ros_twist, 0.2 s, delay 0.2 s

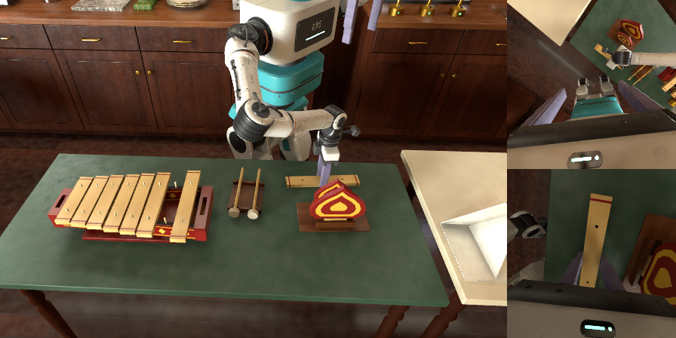R 352 -153 19, 0 0 -100, 73 -69 0, 41. L 305 -5 481, 0 0 -100, 0 -100 0, 128. Base. Camera 789 -952 871, -51 53 -68, 72 70 0

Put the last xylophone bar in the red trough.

right_twist: {linear: {x: -0.004, y: 0.003, z: 0.053}, angular: {x: 0.00, y: 0.00, z: 0.00}}
right_gripper: {position: 0.031}
left_twist: {linear: {x: 0.000, y: 0.000, z: 0.000}, angular: {x: 0.00, y: 0.00, z: 0.00}}
left_gripper: {position: 0.128}
cmd_vel: {linear: {x: 0.000, y: 0.000}, angular: {z: 0.00}}
